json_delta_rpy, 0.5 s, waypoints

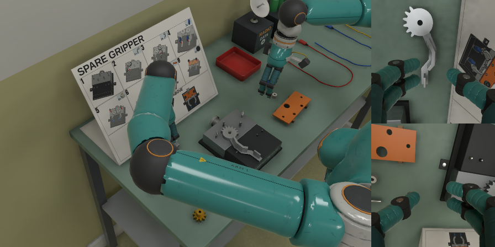R 438 -141 131, -5 17 -98, -24 95 18, 32, tips 0 -25 145, 12 24 147, -12 24 147. L 557 190 81, 6 0 -100, 100 -2 6, 32, tips 0 25 145, 12 -23 147, -12 -23 147. Base. Camera 43 638 915, 45 -48 -75, -71 -71 3

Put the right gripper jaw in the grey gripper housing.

{"right": {"position": {"x": 32.5, "y": -122.7, "z": 6.9}, "rotation": {"roll": 1.4, "pitch": 0.4, "yaw": 11.0}, "thumb": {"thumb_x": 0.0, "thumb_y": 0.1, "thumb_z": 0.0}, "index": {"index_x": 0.0, "index_y": 0.1, "index_z": -0.1}, "middle": {"middle_x": 0.0, "middle_y": 0.1, "middle_z": -0.1}}, "left": {"position": {"x": 0.0, "y": 0.2, "z": 0.2}, "rotation": {"roll": 0.0, "pitch": -0.1, "yaw": 0.0}, "grip": 0.26, "thumb": {"thumb_x": 0.0, "thumb_y": 0.3, "thumb_z": 0.1}, "index": {"index_x": 0.0, "index_y": -0.3, "index_z": 0.1}, "middle": {"middle_x": 0.0, "middle_y": -0.3, "middle_z": 0.1}}, "base": {"forward": 0.0, "left": 0.2, "turn_left": 0.0}}
